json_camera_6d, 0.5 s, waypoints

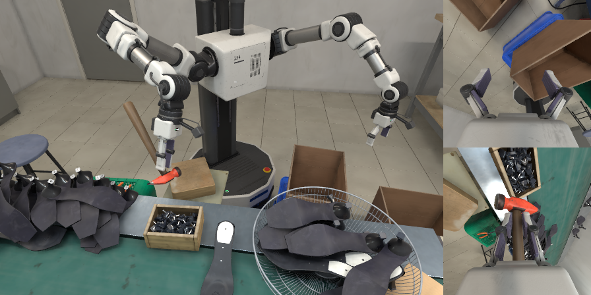R -165 46 806, -18 94 30, -37 22 -90, 20. L 641 -30 1163, 2 80 60, -81 36 -45, 96. Camera 716, -2 -80 -60
{"right": {"position": [-0.165, 0.046, 0.806], "rotation": [0.912, 0.274, -0.307, -0.369, 0.215, -0.904], "gripper": 0.020}, "left": {"position": [0.641, -0.030, 1.163], "rotation": [0.580, 0.480, -0.659, -0.814, 0.364, -0.452], "gripper": 0.096}}

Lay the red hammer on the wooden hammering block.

{"right": {"position": [-0.080, 0.000, 0.883], "rotation": [0.849, 0.342, -0.403, -0.483, 0.192, -0.854], "gripper": 0.000}, "left": {"position": [0.641, -0.030, 1.164], "rotation": [0.580, 0.478, -0.660, -0.814, 0.363, -0.453], "gripper": 0.096}}
